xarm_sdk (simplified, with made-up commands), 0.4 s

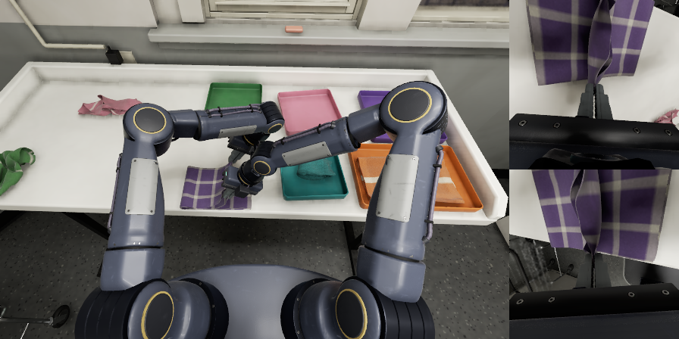R 401 85 74, 0 51 -86, 1 -86 -51, 3. L 530 76 87, 0 51 -86, -1 86 51, 2. Base. Head 0 56. Camera 45 1 748, 56 0 -83, 0 -100 0
right.set_servo_cartesian([400.7, 84.6, 73.6, -149.3, -0.1, 0.5])
right.set_gripper_position(20)
left.set_servo_cartesian([530.2, 75.6, 87.0, 149.0, 0.1, -179.3])
left.set_gripper_position(19)
base.move(0.0, 0.0, 0.0)
head.move(0.1, 56.1)

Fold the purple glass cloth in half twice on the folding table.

right.set_servo_cartesian([400.7, 57.6, 70.2, -145.3, 0.0, 0.0])
right.set_gripper_position(0)
left.set_servo_cartesian([533.7, 44.0, 78.5, 144.7, -0.1, -180.0])
left.set_gripper_position(11)
head.move(0.0, 56.1)
